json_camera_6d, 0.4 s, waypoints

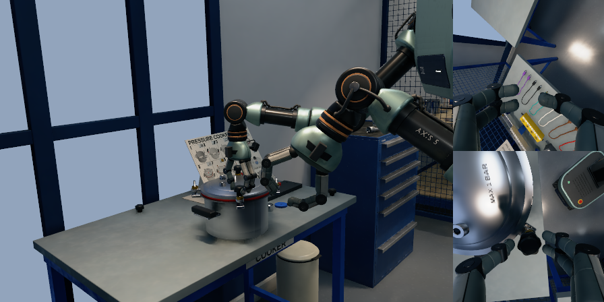R 39 111 1241, 4 98 20, 66 12 -74, 41, tips 0 -30 146, 12 28 146, -12 29 147. L 97 87 732, -53 79 30, 82 57 -7, 25, tips 0 22 130, 12 -20 131, -12 -20 130. Base. Camera 556, -4 -98 -20
{"right": {"position": [0.039, 0.111, 1.241], "rotation": [0.754, -0.163, 0.636, 0.656, 0.124, -0.745], "gripper": 0.041, "thumb": [0.000, -0.030, 0.146], "index": [0.012, 0.028, 0.146], "middle": [-0.012, 0.029, 0.147]}, "left": {"position": [0.097, 0.087, 0.732], "rotation": [0.224, -0.208, 0.952, 0.817, 0.573, -0.067], "gripper": 0.025, "thumb": [0.000, 0.022, 0.130], "index": [0.012, -0.020, 0.131], "middle": [-0.012, -0.020, 0.130]}, "base": [0.000, 0.000, 0.000]}

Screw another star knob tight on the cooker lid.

{"right": {"position": [0.039, 0.111, 1.241], "rotation": [0.601, -0.186, 0.777, 0.798, 0.087, -0.596], "gripper": 0.039, "thumb": [0.000, -0.027, 0.146], "index": [0.012, 0.026, 0.146], "middle": [-0.012, 0.026, 0.147]}, "left": {"position": [0.097, 0.086, 0.732], "rotation": [0.215, -0.217, 0.952, 0.822, 0.567, -0.056], "gripper": 0.025, "thumb": [0.000, 0.022, 0.130], "index": [0.012, -0.021, 0.130], "middle": [-0.012, -0.020, 0.130]}, "base": [0.000, 0.000, 0.000]}
